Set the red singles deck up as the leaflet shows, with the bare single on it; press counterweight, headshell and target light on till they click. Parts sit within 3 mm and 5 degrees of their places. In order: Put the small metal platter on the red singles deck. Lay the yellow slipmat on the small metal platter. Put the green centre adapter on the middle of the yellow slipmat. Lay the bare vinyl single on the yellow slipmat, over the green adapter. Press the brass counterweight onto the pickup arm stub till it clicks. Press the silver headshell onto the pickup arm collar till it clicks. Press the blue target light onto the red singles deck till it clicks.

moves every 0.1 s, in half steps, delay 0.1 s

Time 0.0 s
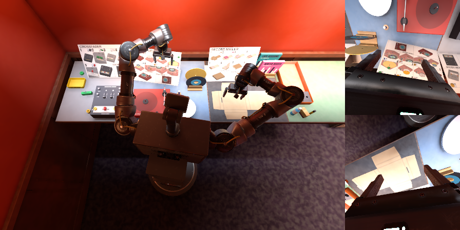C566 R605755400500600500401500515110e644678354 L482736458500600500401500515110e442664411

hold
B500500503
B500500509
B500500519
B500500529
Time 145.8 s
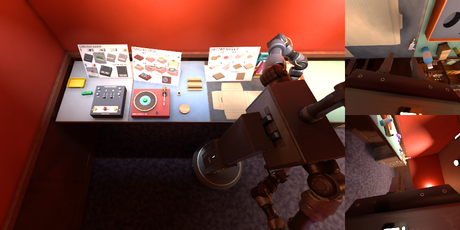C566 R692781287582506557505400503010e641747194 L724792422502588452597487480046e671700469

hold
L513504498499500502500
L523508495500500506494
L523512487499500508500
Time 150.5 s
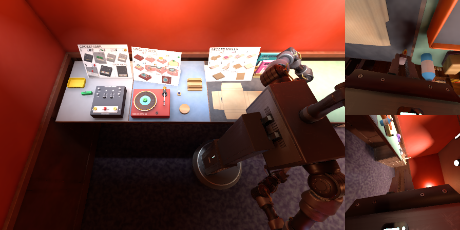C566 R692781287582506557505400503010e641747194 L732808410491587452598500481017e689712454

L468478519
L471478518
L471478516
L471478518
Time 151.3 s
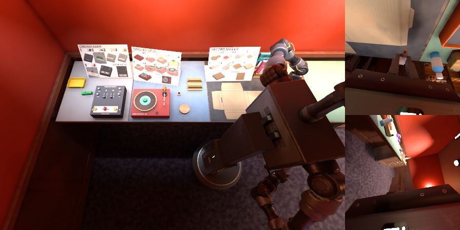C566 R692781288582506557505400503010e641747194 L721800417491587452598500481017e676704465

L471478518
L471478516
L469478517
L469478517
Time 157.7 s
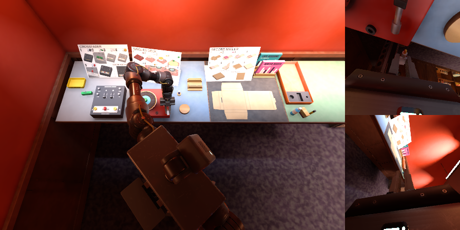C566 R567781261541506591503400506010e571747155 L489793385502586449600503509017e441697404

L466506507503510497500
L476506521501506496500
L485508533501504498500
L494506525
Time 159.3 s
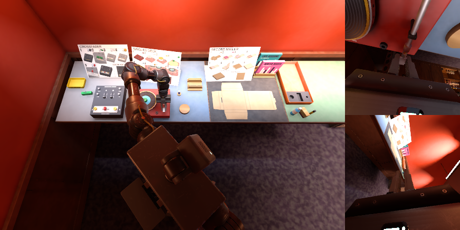C566 R567781261541506591503400506010e571747155 L482795392501587451600500501017e439696404

L504500501
L504502501
L501506503
L497504501
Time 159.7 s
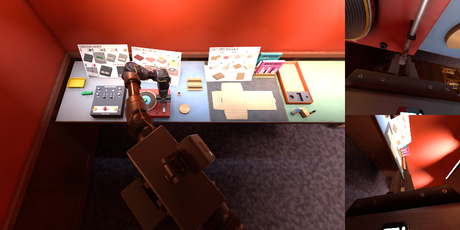C566 R567781261541506591503400506010e571747155 L482795392501587451600500501017e439696404

L496500501
L497498501
L499496502
L503498505
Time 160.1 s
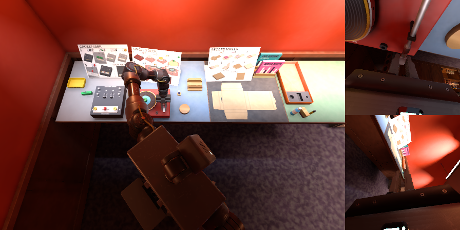C566 R567781261541506591503400506010e571747155 L482795392501587451600500501017e439696404

L502500511
L501500515
L499500515
L501500511
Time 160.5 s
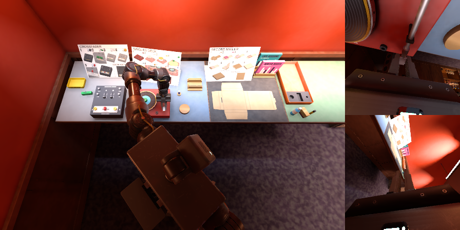C566 R567781261541506591503400505010e571747155 L482795394501587451600500501017e440696404

hold
hold
L501500504
L501500503
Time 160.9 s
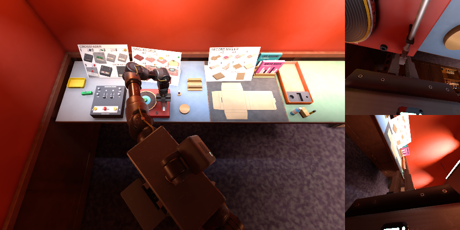C566 R567781261541506591503400505010e571747155 L482795394501587451600500501017e440696404

hold
hold
hold
L501500503501500498515
hold
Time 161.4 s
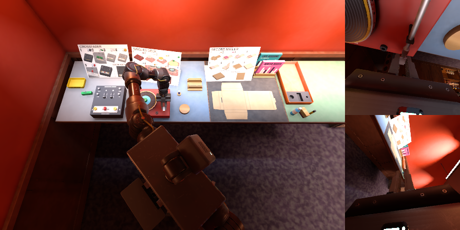C566 R567781261541506591503400505010e571747155 L482795394501587451600500501017e440696404

hold
hold
hold
hold
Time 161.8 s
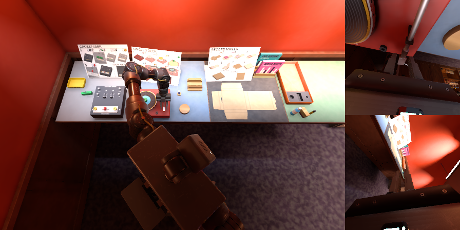C566 R567781261541506591503400506010e571747155 L482795395501587451600499501032e440696404

L499488502
L499464508
L501448517
L505448523502500501500
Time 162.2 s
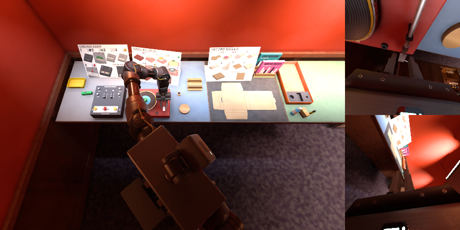C566 R567781261541506591503400506010e571747155 L482791396502587451600499501032e439695404

L514460528504498499500
L523472533507496498500e509478505
L525482538509496499504e516482508
L526488541509498499500e521492507
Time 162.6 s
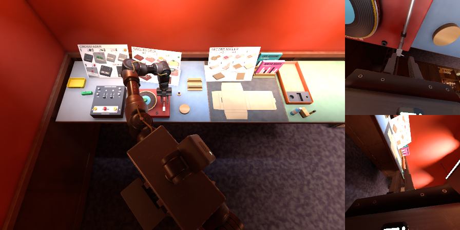C566 R567781261541506591503400506010e571747155 L485783401503589454600498503032e438690405

L526494541511498499506
L526498541511498499500
L528502541513498500500
L528506541513498500500
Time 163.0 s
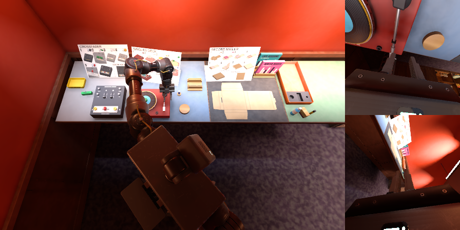C566 R567781261541506591503400506010e571747155 L490782409504592460600497504038e443689406

L528510541513498500500
L528514541513498500500
L528516541513500500500
L528516541515500501500
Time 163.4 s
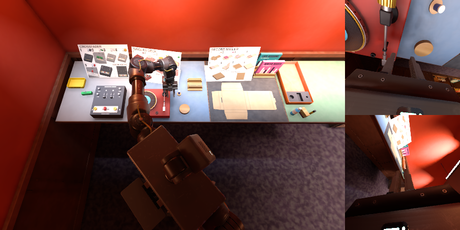C566 R567781261541506591503400506010e571747155 L496784418505595468600497506038e449690407

L528518541514500503500
L526520541514500503500
L526524541514502503500
L526526542516502501500
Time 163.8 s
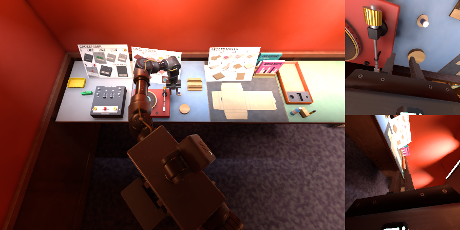C566 R567781261541506591503400506010e571747155 L501788426503597477600498505038e456692408

L525528544516502501500
L524528542516502501500
L524530540516502503500
L523532539516502503500
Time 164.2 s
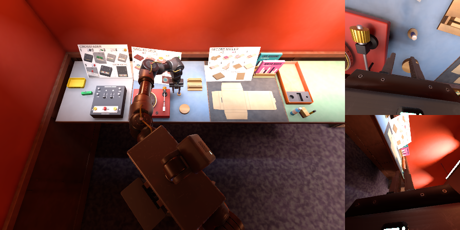C566 R567781261541506591503400506010e571747155 L507794434502599487600498503038e464695408

L522534541516502503500
L521536545516502501500
L519530538515502501500
L510516520
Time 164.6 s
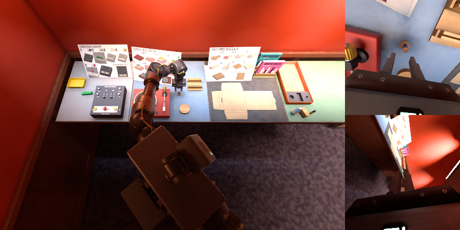C566 R567781261541506591503400506010e571747155 L511801443501600498600500502038e473699407

L503504505504500501500
hold
hold
hold
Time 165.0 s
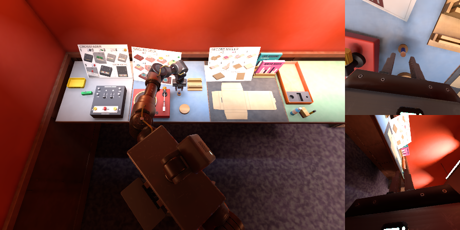C566 R567781261541506591503400506010e571747155 L512802444500600500600500502038e476701406

hold
L504518501
L504536501
L504548499
L502546501
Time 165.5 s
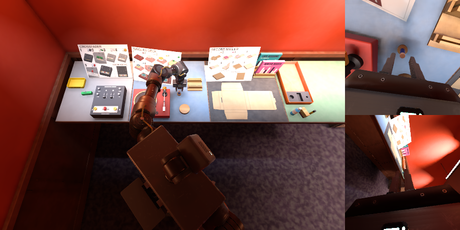C566 R567781261541506591503400506010e571747155 L512804444500600500600500501038e478703405

L500540500
L499532502
L500518500
hold
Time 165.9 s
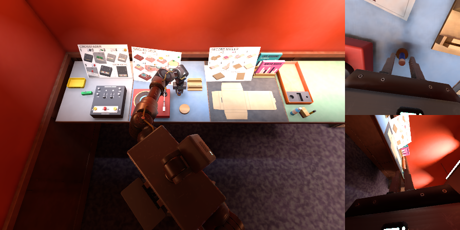C566 R567781261541506591503400506010e571747155 L512813444500600500600500502038e483709402

hold
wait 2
L500500500500500500462
hold
hold
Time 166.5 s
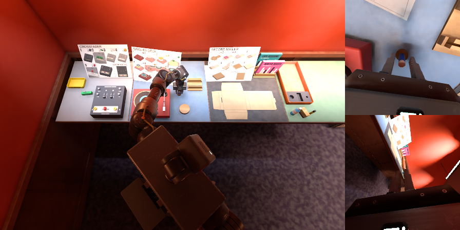C566 R567781261541506591503400506010e571747155 L513814444500600500600500502038e484710402

hold
hold
L500500500
L500490500
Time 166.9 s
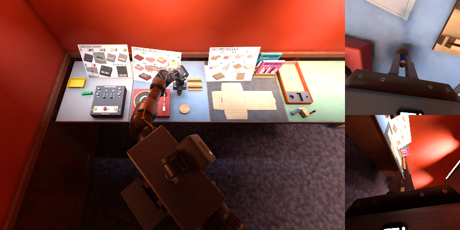C566 R567781261541506591503400506010e571747155 L513814444500600500600500502015e484710402

L500472500
L501458503
L502454501
L498464499
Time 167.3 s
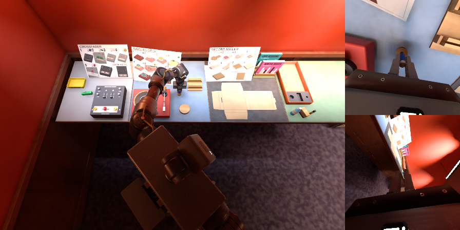C566 R567781261541506591503400506010e571747155 L513809444500600500600500501015e481706404

hold
hold
L502500501
hold
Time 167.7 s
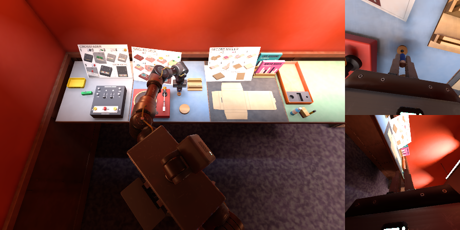C566 R567781261541506591503400506010e571747155 L512805444500600500600500502015e478703405

hold
hold
L499498497
hold
hold
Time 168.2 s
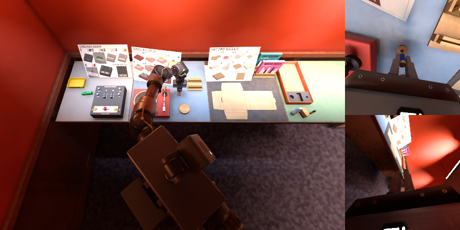C566 R567781261541506591503400506010e571747155 L512805444500600500600500501015e478703405

hold
L487478483e463472511
L474456464
L463444454
